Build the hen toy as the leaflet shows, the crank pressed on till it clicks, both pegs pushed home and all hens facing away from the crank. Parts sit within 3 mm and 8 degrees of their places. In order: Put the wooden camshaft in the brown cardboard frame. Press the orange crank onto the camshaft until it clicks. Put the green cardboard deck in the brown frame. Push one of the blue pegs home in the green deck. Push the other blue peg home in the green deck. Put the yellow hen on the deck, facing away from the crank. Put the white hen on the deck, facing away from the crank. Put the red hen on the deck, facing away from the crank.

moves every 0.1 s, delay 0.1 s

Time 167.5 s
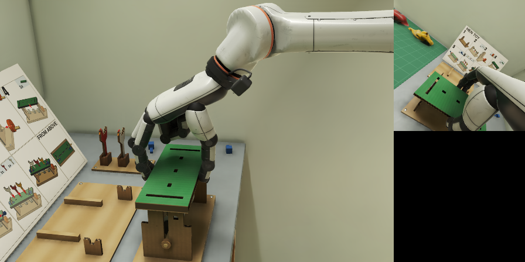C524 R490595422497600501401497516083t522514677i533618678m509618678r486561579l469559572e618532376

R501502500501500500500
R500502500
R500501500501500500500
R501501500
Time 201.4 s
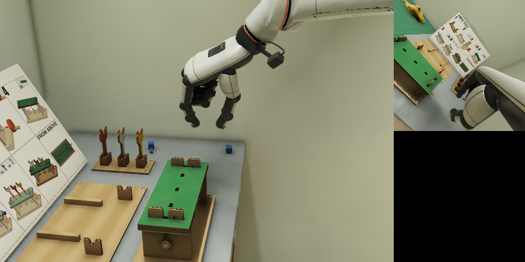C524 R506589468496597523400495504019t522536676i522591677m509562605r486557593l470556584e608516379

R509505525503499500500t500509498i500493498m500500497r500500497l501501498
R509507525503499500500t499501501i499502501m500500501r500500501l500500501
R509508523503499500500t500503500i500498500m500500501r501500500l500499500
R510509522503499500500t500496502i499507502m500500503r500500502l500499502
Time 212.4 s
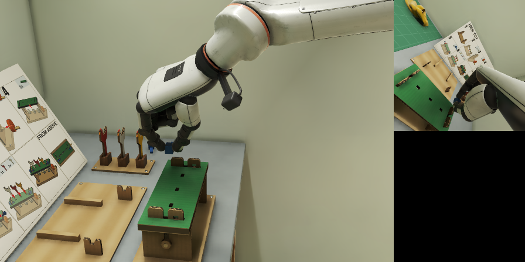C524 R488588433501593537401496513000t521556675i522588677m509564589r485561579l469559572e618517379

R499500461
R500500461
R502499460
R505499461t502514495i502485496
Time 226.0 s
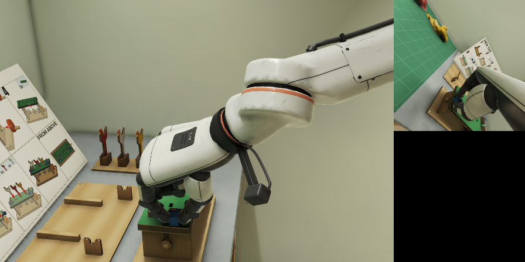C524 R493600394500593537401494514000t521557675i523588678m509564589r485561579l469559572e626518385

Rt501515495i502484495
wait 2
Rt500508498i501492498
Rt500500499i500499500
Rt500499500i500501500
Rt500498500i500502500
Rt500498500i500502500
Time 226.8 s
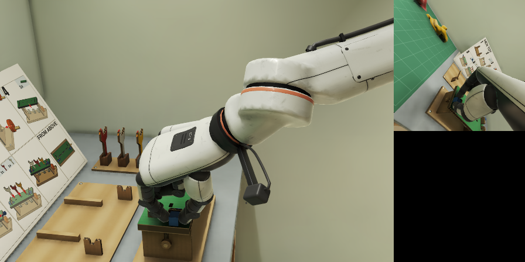C524 R493600394500593537401494514001t521555675i522590678m509564589r485561579l469559572e626518385

Rt500497500i500502500
Rt500484501i500508500m500497504r500498505l501498505
Rt500480501m500499505l500498504
Rt500479501i499504500m500498511r500498510l501497508
Rt500491501i499501500m500498510r500499507l500499505
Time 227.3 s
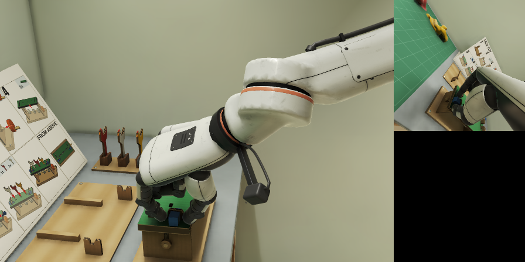C524 R493600394500593537401494514015t521543676i522597678m509562592r486559583l469558576e626518385

Rt500501500m500499510r500500505l501500505
Rm500499504r500500503l501500502
Rt500504500m500501503r500500503l501500502
Rl500500502
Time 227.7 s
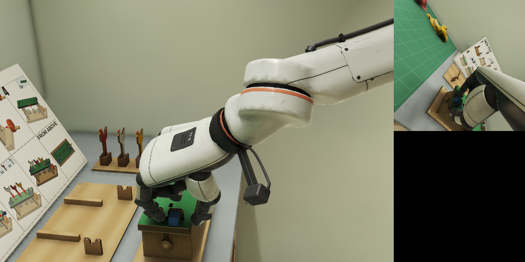C524 R493600394500593537401494514022t521536676i522598678m509561604r486558590l469557582e626518385

Rr500499502l500500502
Rm499501501
R501498500l501499501
R500493498
R499487496
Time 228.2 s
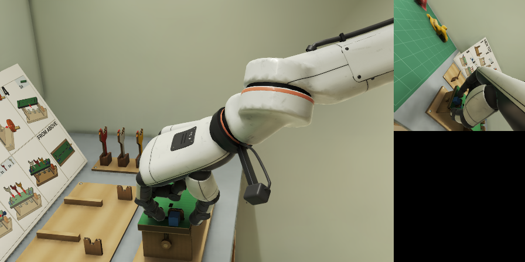C524 R493600394500593537401494514021t521538676i522598678m509562605r486557594l470556584e626519385

R499479496i499498500
R498472500i500497500
R495470511
R492474523499499499500
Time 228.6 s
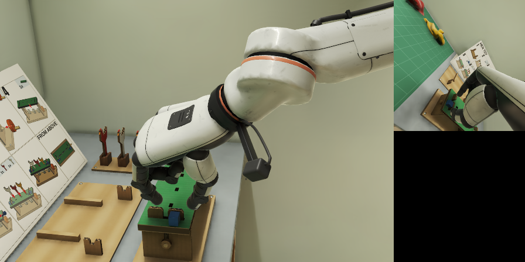C524 R492590393499593537401494514020t521538676i521597678m509562605r486557594l470555584e626519386

R489484534499498499500
R487493541499498500500
R486498543
R487498543500499501500
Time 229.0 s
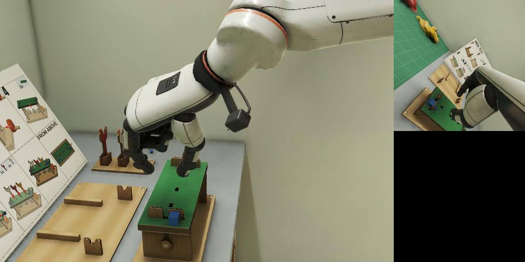C524 R487584408500594535401496512020t521538676i522596678m509562605r486557594l470555584e623518382

R488498543500498501500
R489498544
R491499544500499501500
R493500545500498501500
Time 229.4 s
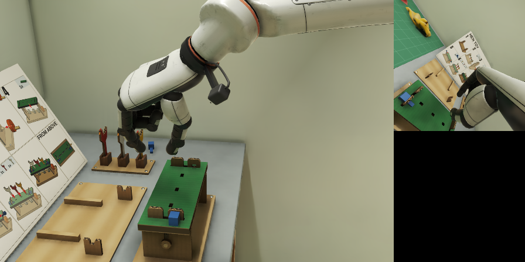C524 R481583427499594534401496509020t521538676i522596678m509562605r486557594l470555584e615517380

R494500545500497501500
R495501547500497501500
R497502545499497501500
R497502545499497501500
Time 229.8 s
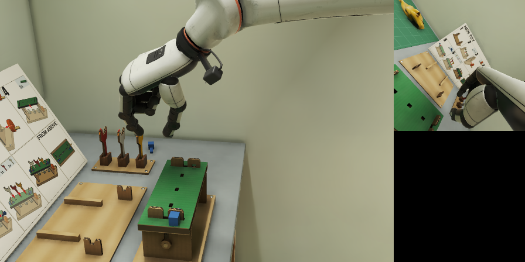C524 R478584447497595532400496505020t521538676i522596678m509562605r486557594l470555584e606516382

R497502544500497500500
R496502544500497500500
R496502544499497501500
R496503544499497501500i500499500
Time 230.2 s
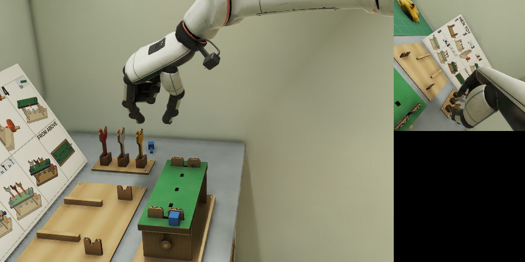C524 R476585466496595530400496500020t521538676i522596678m509562605r486557594l470555584e596517389

R496503544499497500500
R497503544500497500500
R497502545500497501500
R497503544499498501500
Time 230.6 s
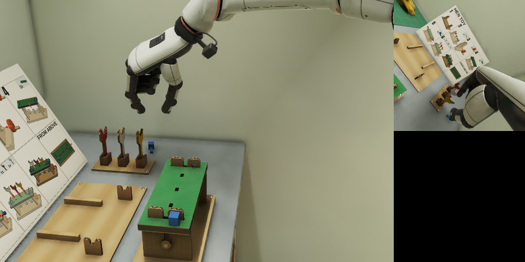C524 R474586485495596528400496495020t521538676i522596678m509562605r486557594l470555584e586520401

R497503544499498500500
R497503543499497500500
R497506543499496501500
R496513540499496501500
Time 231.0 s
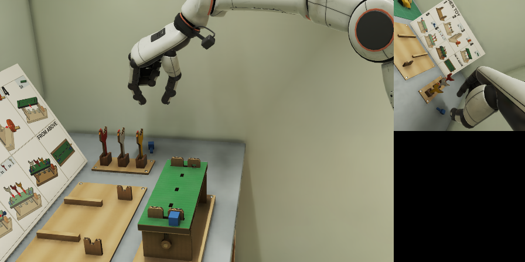C524 R472588505494596525401496490020t521538676i522596678m509562605r486557594l470555584e577528416

R495523533
R493532524
R493538512
R494541503
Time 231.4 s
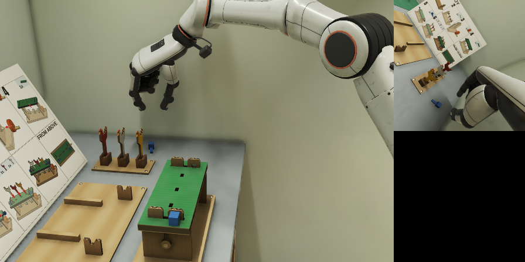C524 R470599518493597524401496487020t521538676i522596678m509562605r486557594l470555584e570539429

R495536498
R496530498
R497523498
R498516499
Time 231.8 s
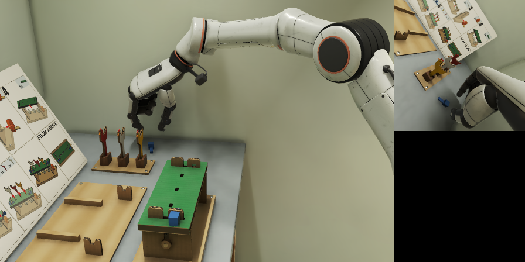C524 R467615518493597524401496488020t521538676i522596678m509562605r486557594l470555584e568541431

R499510499
R500508499
R500505499
R500502499
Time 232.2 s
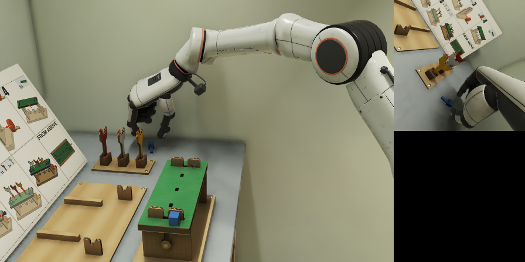C524 R467620518493597525401495488020t521538676i522596678m509562605r486557594l470555584e567542431

hold
R500499499
Ri500499500
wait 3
R501498499
R501497498
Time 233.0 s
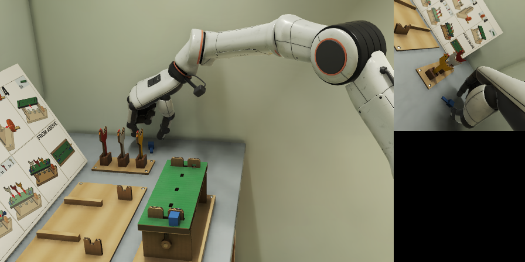C524 R466620518492597525401495488020t521538676i522596678m508562605r486557594l470555584e567542432

hold
hold
hold
R501501499
R501503499
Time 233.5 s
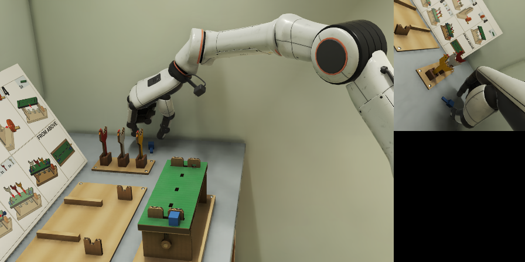C524 R466620518492597525401495488020t521538676i522596678m508562605r486557594l470555584e567542431

R501505499
R501506499
R501508499
R501507499
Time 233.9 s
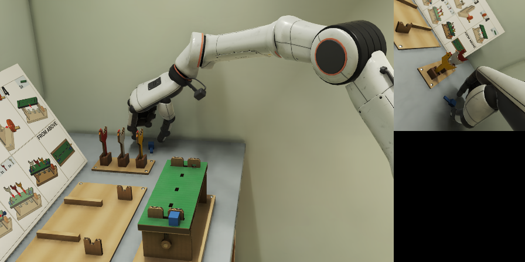C524 R467623518492597525401495488020t521538676i522596678m508562605r486557594l470555584e567542431

R501505499
R501503499
R501502499
hold
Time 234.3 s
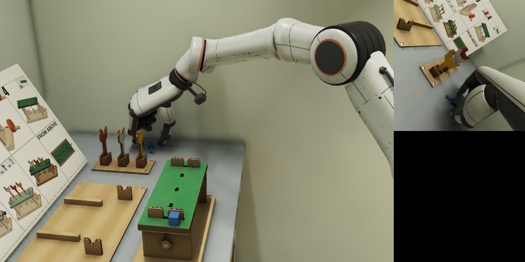C524 R467625518492597525401495488019t521538676i522596678m508562605r486557594l470555584e567542432

Rt501500500
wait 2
Rt501504500i500496500
R500501499
Ri500495500
Rt501504500i500495500
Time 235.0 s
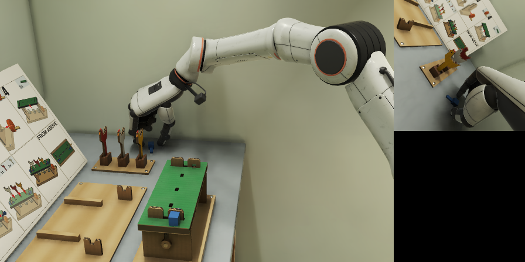C524 R467625518493597525401496488016t521540677i522593678m508562605r486557594l470555584e566542432

Rt500504500i500495500
Rt500505500i500495500
Rt501505500i501495500
Rt501505500i500495500
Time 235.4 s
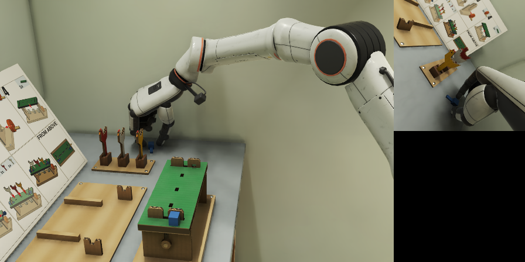C524 R467625518493597525401496488011t520543677i523587678m508562605r486557594l470555584e566542432

Rt501506500i500495500
Rt501506500i499495500
Rt501507500i500494500
Rt501503499i500498499
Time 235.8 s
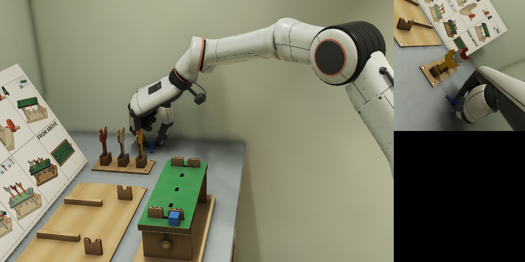C524 R467625518493597525401496488004t520546677i522582679m508562605r486557594l470555584e566542432

Rt502509497i501492497m500500499r500500499l500500499
Rt503516495i503486495m501500495r500500496l501500496
Rt503521493i503482493
Rm500500495r500500496l501501496
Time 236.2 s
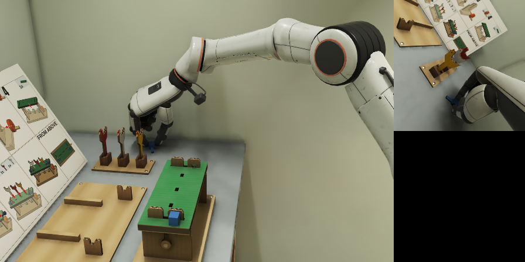C524 R467625518493597525401496488002t520548677i523579678m509562602r486557591l470555582e566542432

Rt504521494m500500496r500500496l501501496
Rt504520494m500500496r500501496
Rm500500496r500501496l500501497
Rm500500496r500501496l500501497
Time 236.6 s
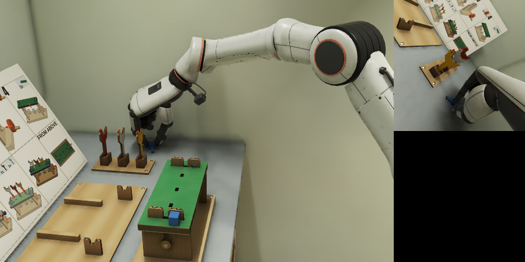C524 R467625518493597525401496488001t519548676i523579678m509562597r486557586l470557577e566542432

Rm500500496r500501496l500501497
R501498499m500500496r500501496l500501497
R501493499m500500496
R500486500t504517495i503485495m500501496r499502498l500501498
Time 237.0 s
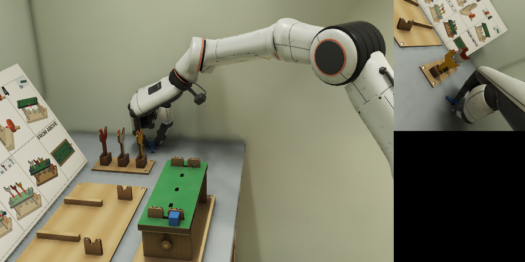C524 R467625518493597525401496488001t520548676i523579678m509563592r486558582l469558574e566542432

R500479500t503511497i502491497r499502498l500501499
R502474498t503509498i501492498m500501498l500501499
R505470494r500502499
R509469490500503500500
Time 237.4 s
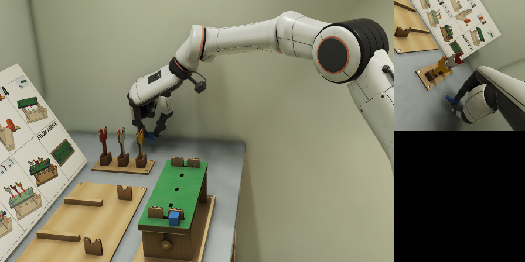C524 R467616517492597525401495488003t520548677i523580678m509564589r486560580l469559572e567541431

R515473485500508500500
R519478481501510500500t502511497i502490496
R521481478501511500500t502512497i502488496
R521483476500511500500t502514496i502487495
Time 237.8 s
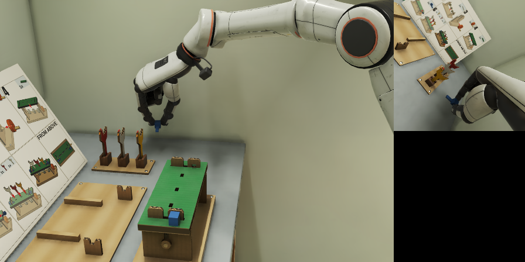C524 R474606511495596526400495499003t521548677i523580678m509564589r486561579l469560572e574532422

R521484477500510500500t502516495i502485495
R520485477500510500500t502518495i503483494
R519486475500510499500t502520494i503482493
R518489473500508499500
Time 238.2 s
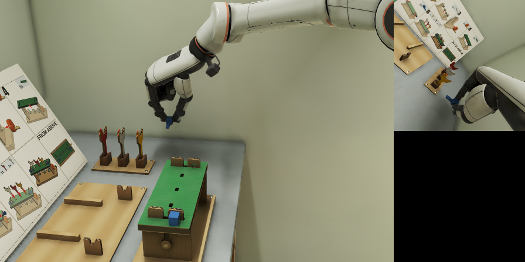C524 R483599501497596527401493515002t520549677i523580678m509564589r486561579l469560572e583523408

R518490471i503481493
R518493470500502499500t503519494
R516495469
R514497468
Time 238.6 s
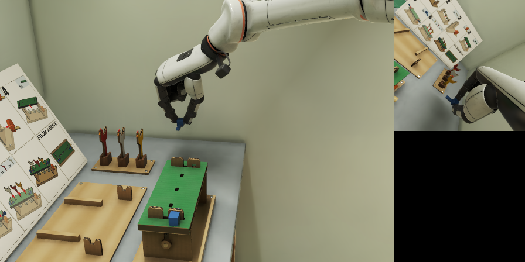C524 R490596489499596528403493522002t520549677i523580678m509564589r486561579l469560572e593518396

R514497468
R514497467
R514497468
R512497468
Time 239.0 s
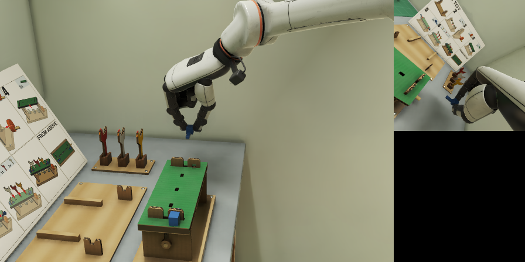C524 R496595475500596528403493522002t520549677i523580678m509564589r486561579l469560572e602516386

R511498467
R508501470
R504505474
R500507480
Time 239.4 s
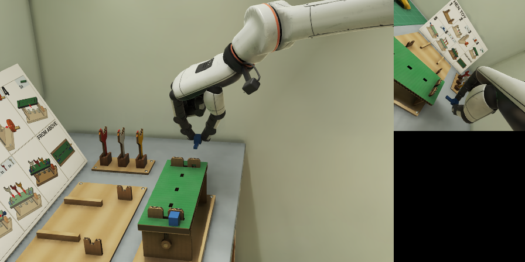C524 R501595461500596528403493522002t520549677i523580678m509564589r486561579l469560572e612517377

R499507485
R499505490
R499503494
R500501497t503513496i502487495
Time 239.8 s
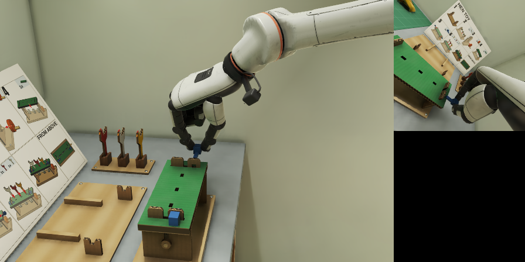C524 R500597455500596528403494522002t520549677i523580678m509564589r486561579l469560572e615517376

Rt503509498i501492498
hold
hold
R500500500i501491497
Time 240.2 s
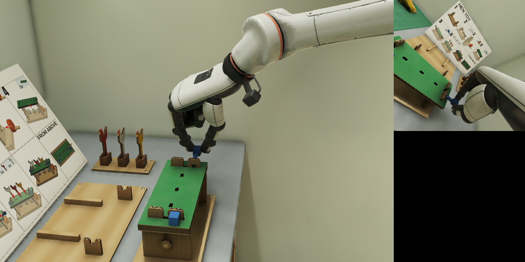C524 R500598455500596527403494521003t521548677i523581679m509564589r486561579l469560572e615517376

hold
R500500499500499500500
R501500499
R501501499500499501500
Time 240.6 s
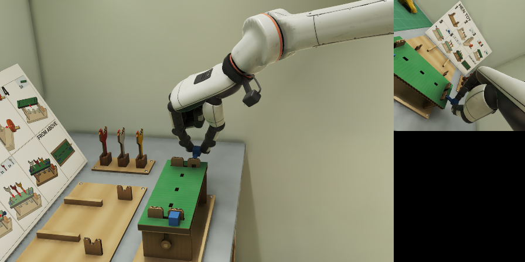C524 R500598455500596527402494521003t521548677i523581678m509564589r486561579l469560572e615517376

R501502499501498501500
R501502499
R501502498500498500500
R500502499500498500500t501509497
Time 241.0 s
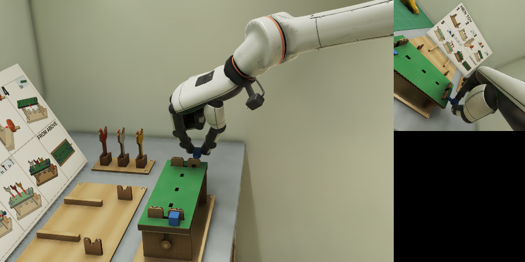C524 R500599454499596528402493518003t521548677i523581678m509564589r486561579l469560572e615517375

hold
hold
R500500499
hold
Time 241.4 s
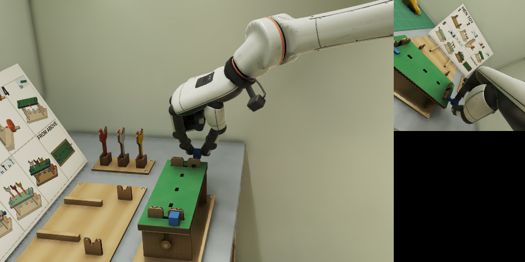C524 R500599454498596528402493517003t521548677i523580678m509564589r486561579l469560572e615517375

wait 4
R500500501
hold
hold
hold
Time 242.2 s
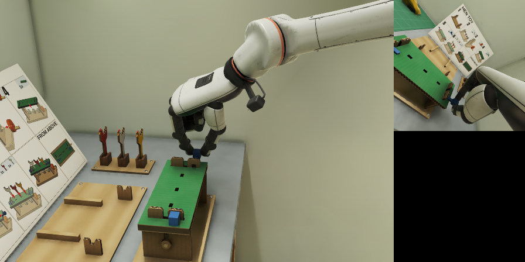C524 R500599454498596528402493517003t521548677i523580678m509564589r486561579l469560572e615517375

hold
R500501499
hold
R501500499501499501500
R501499498
R500499498500500500500
